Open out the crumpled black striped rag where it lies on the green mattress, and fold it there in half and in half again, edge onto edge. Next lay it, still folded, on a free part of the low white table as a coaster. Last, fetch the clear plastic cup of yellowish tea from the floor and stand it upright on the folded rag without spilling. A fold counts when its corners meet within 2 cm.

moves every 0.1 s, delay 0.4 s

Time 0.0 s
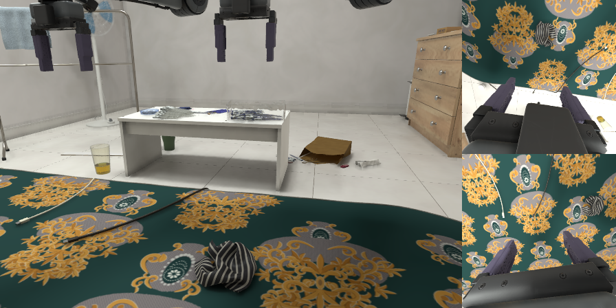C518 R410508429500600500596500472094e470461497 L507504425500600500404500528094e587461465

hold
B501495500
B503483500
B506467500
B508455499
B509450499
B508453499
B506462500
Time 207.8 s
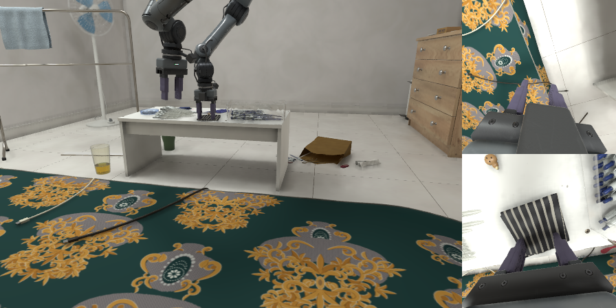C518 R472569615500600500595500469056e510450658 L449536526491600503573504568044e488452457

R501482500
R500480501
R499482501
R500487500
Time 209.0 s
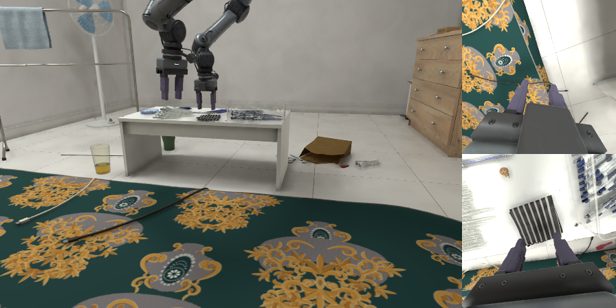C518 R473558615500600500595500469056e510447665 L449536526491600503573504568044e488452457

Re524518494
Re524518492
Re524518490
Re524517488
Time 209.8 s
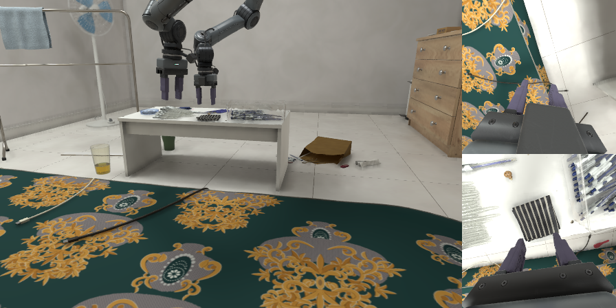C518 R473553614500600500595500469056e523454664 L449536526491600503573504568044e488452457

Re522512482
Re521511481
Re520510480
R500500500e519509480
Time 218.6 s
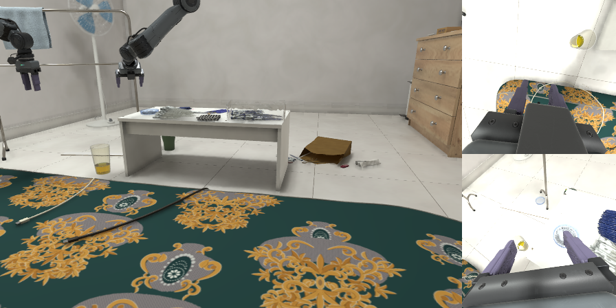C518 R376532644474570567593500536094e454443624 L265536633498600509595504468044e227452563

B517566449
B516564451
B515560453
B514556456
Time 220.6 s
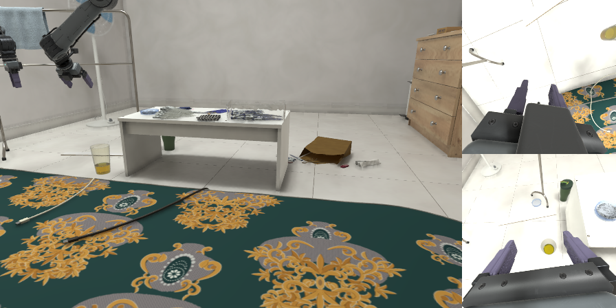C518 R321532640507570571599500490094e378443587 L218536681503600509570504428044e149452640

R500501500 L500501500
R500505500e500505500 L500504500e500505500
R499510500e500510500 L500510500e500511500
R500515500e500516500 L500515500e500516500
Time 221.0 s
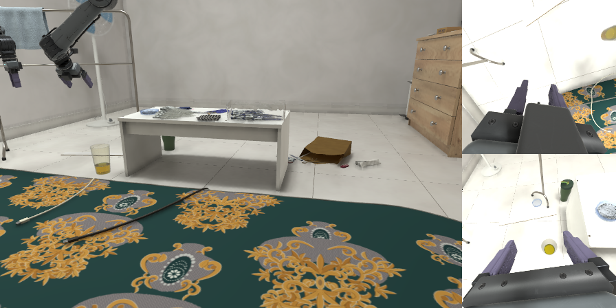C518 R321532641507570571599500490094e378443587 L217536681503600509570504428044e149452640

R500519500e500519500 L500520500e500519500
R500524500e499522500 L500525500e500521499
R500525500e498522500 L500525500e500521499
R500522500e499521500 L500522500e500520500
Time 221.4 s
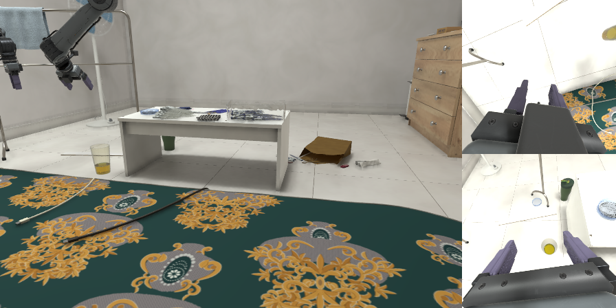C518 R321535641507570571599500490094e378445587 L217539681503600509570504428044e149454640

R500520499e500520500 L500520500e500520500
R501520500e500520500 L500519500e500520500
R501521500e500520500 L500520500e500520500
R500519500e500520500 L500519500e500520500
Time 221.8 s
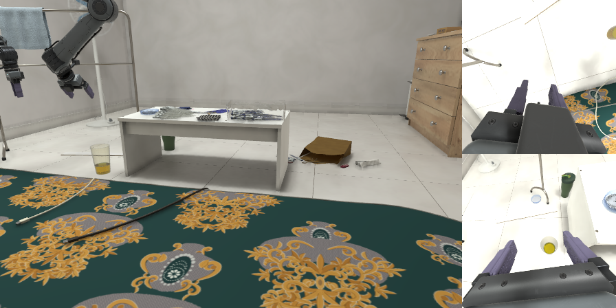C518 R321546641507570571599500490094e378454587 L217549681503600509570504428044e150463640

R500520500e500520500 L500520500e500520500
R500521500e500520500 L500521500e500520500
R500519500e500520500 L500520500e500520500
R500519500e500520500 L500519500e500520500
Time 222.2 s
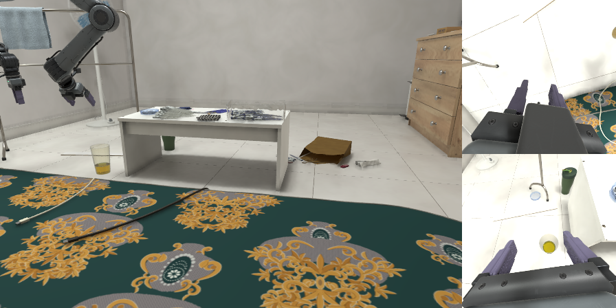C518 R321555641507570571599500490094e378463587 L217558681503600509570504428044e150472640

R500520500e500520500 L500519500e500520500
R500519500e500520500 L500519500e500520500
R500520500e500520500 L500520500e500520500
R500520500e500520500 L500520500e500520500
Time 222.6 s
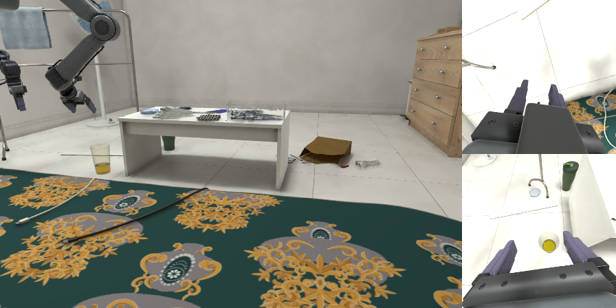C518 R321564641507570571599500490094e378472587 L217567681503600509570504428044e150481640

R500520500e500520500 L500520500e500520500
R500520500e500520500 L500520500e500520500
R500518500e501519499 L500518500e500520500
R500512500e503517499 L500512500e499519501
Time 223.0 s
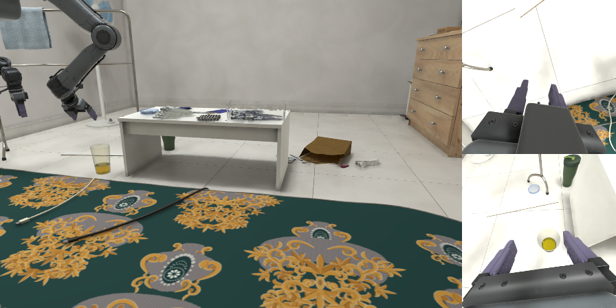C518 R321573641507570571599500490094e378481587 L217576681503600509570504428044e149490640

R500507499 L500507500e500511501
R500502500
hold
hold
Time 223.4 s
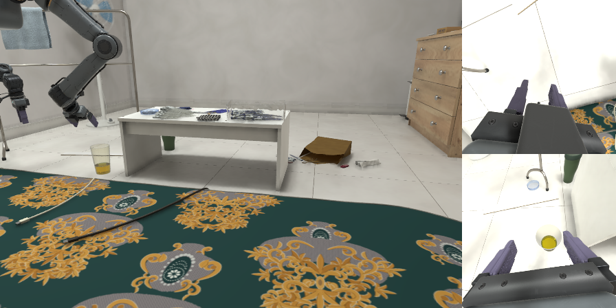C518 R321581641507570571599500490094e378490587 L217584681503600509570504428044e149498640

hold
hold
R503510493503500500500
R507521485506500499500e490512483
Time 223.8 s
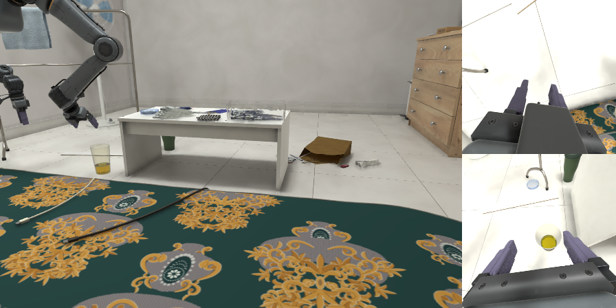C518 R321581641507570571599500490094e378492587 L217585682503600509570504428044e149501640

R509532479508500499500e483519477 L500500499
R510541476509500499500e475524475
R508548481508500499500e467527480
R505551488505500499500e461528489
R502551497504501500500
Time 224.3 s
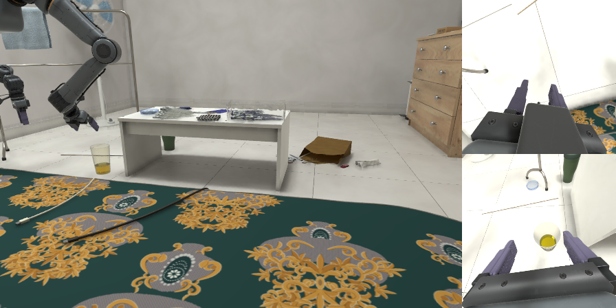C518 R322586638507567574599500490094e376495584 L218585682503600509570504428044e149501640

R500549502503501500500
R500539501502500499500e454521492
R501528499e463514493
R503515497
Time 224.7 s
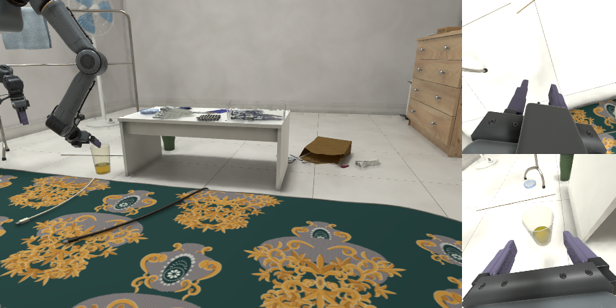C518 R326606630508557581600500490094e362506576 L218585681503600509570504428044e149501640

R503505499
hold
R502500501
R500501502
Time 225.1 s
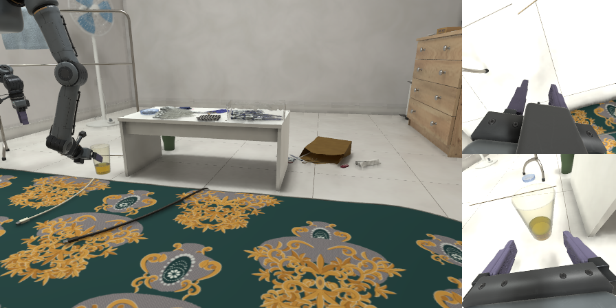C518 R325623631508554584599501490094e342516573 L217585682503600509570504428044e149501641

R500504509
R501508518
R503511526
R504512532
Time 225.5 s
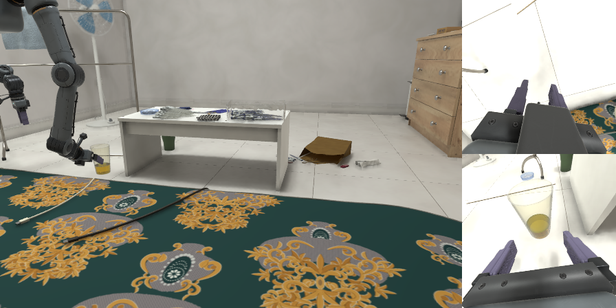C518 R326625630509554583599500490094e341516573 L218585682503600509570504428044e149501640

R504511529
R503508524
R502506521
R502505519
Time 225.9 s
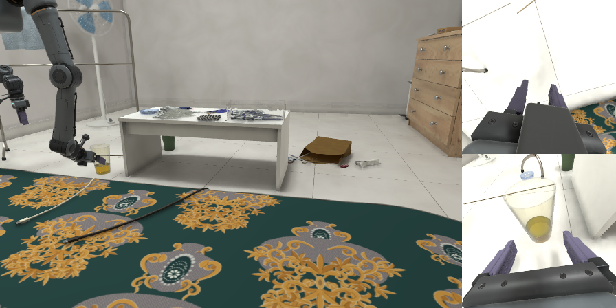C518 R327628637508554583599500490094e336518577 L217585681503600509570504428044e149501640

R502504517e471501514
R501504515e483500512
R500503510e494500508
hold
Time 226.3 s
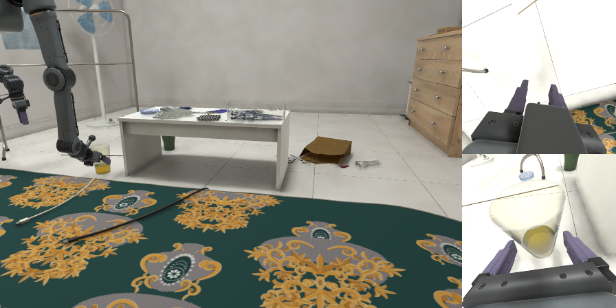C518 R328631649508554584599500490094e325520583 L217585682503600509570504428044e149501640

hold
R502500498500501499497
hold
hold
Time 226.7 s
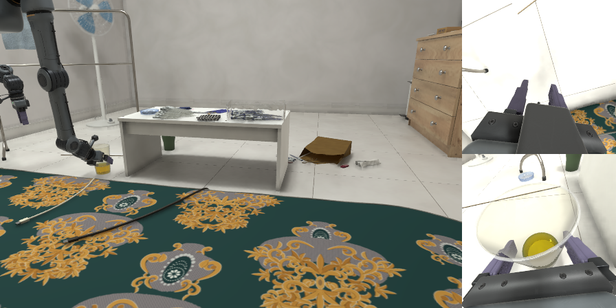C518 R328633655508554584599500490094e317520588 L217585682503600509570505428044e149501640

R500500501500500500497
hold
R501500500500500500497
hold
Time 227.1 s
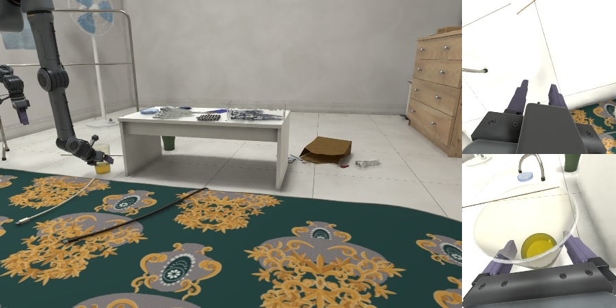C518 R329633655509554583599499489091e317520589 L218585681503600509570504428044e149501640

R500500500500500500497
hold
R500500500500500500497
hold
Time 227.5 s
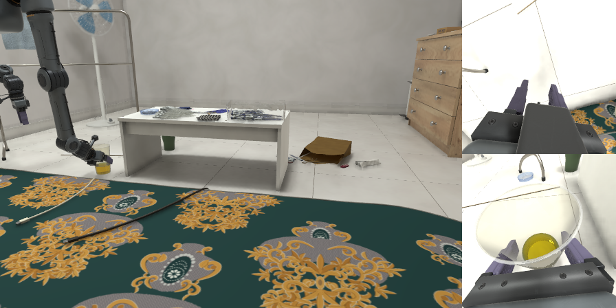C518 R329633655509554583599500489086e317520589 L217585682503600509570504428044e149501640

R500500500500500500497
hold
R500500500500500500497
hold
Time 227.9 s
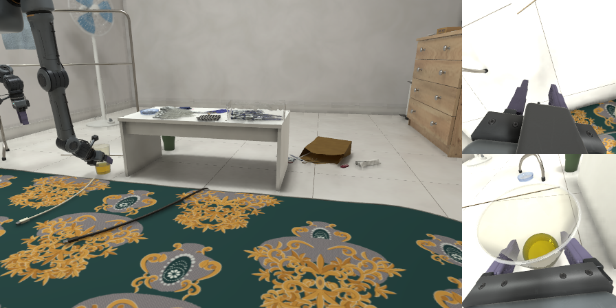C518 R329633655509554583599499489084e317520589 L217585681503600509570504428044e149501640

hold
R501494510501500500497e520499497 L500499500
R500490507500500500500e540497494 L499497500
R501491494e542495494 L501496501
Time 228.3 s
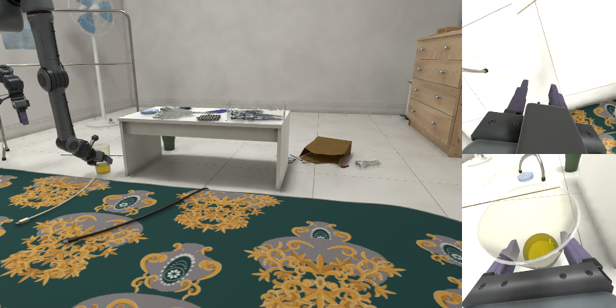C518 R329633655509554583599499489083e317520589 L217585681503600509570504428044e149501640

R502491490e533494496 L502496500
R500489495e530494497 L500496499
R498481499e539490495 L497493500
R498470503e547485495 L497489501501499500500
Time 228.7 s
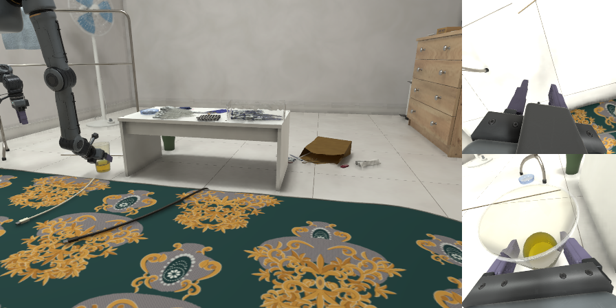C518 R328630657509554583599499489083e325520587 L217584682503600509570504428044e149501640

R501460505 L499485501502499499500
R501455505 L500483501502499499500
R501451505 L499481501502499499500e493491507
R499449505 L498480501503499499500e490486512
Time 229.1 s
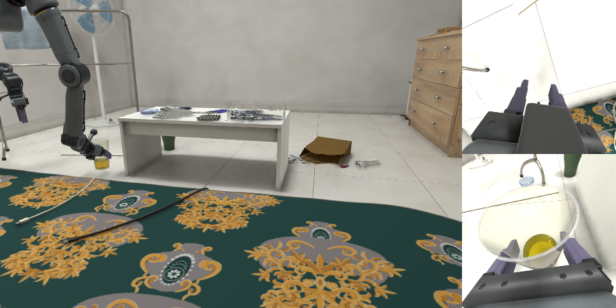C518 R329624655510555583599499489083e341517585 L217582681503600509570505429044e149501641

R498447506 L496479501503499499500e490483514
R498447507 L496479501503498499500e491483514
R499448506 L498479501e491484515
R501448505 L499480501502499499500e492483514
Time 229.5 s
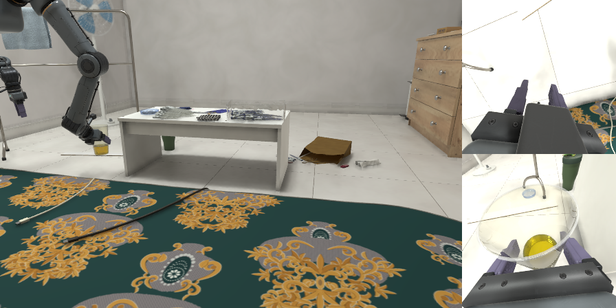C518 R330603656510555583599499489083e362507584 L217574682504599513571506430044e146498642

R501448505 L498480501503499499500e491482513
R501448506 L498480501503498499500e492482513
R500448505 L497479501503498499500e493482513
R500448506 L497480501503499499500e494482512
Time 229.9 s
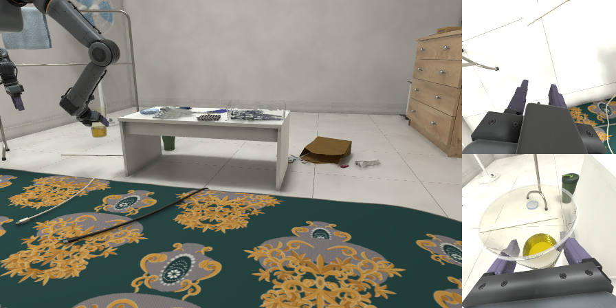C518 R329580659510555583599499489083e375496583 L215564682505598517573508432044e141491648

R500453505 L498482501502499499500e495483511
R501459505 L499484501502499499500e496484511
R501469504 L499488500e497488509
R500478502 L499492500e498492506
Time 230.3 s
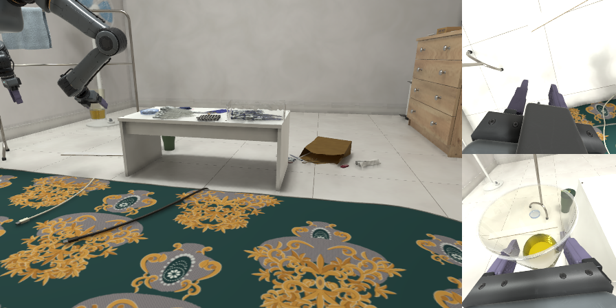C518 R330557661509555583599499489083e384485580 L214555682506597522575510434044e138483654

R499488501 L499495500500499500500
hold
R500500500
hold
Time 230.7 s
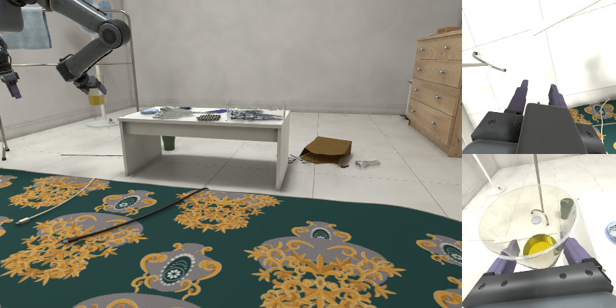C518 R330541663509555583599499489083e389478579 L213549683507597525575511435044e136476658

hold
hold
hold
R501500501
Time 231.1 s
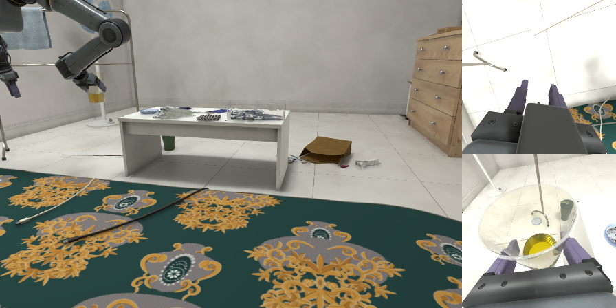C518 R330539663509554583599499489083e389477579 L213548682507597525576511436044e136475659

hold
hold
hold
B500498500
